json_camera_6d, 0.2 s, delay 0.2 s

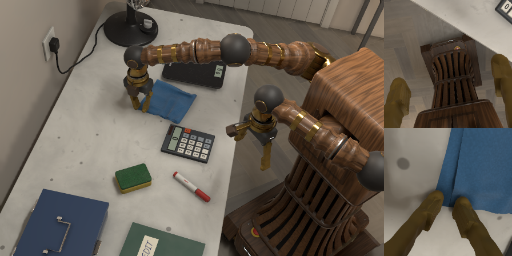R -170 -73 1612, 0 67 75, 90 32 -29, 14. L 166 63 1330, -9 63 77, -56 -67 48, 100. Camera 1965, 10 -63 -77
{"right": {"position": [-0.170, -0.073, 1.612], "rotation": [0.429, -0.673, 0.602, 0.903, 0.321, -0.285], "gripper": 0.014}, "left": {"position": [0.166, 0.063, 1.330], "rotation": [-0.821, 0.387, -0.420, -0.563, -0.669, 0.484], "gripper": 0.100}}

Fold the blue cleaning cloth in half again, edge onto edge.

{"right": {"position": [-0.169, -0.071, 1.614], "rotation": [0.430, -0.673, 0.601, 0.903, 0.319, -0.288], "gripper": 0.009}, "left": {"position": [0.165, 0.063, 1.330], "rotation": [-0.821, 0.386, -0.421, -0.563, -0.669, 0.484], "gripper": 0.100}}
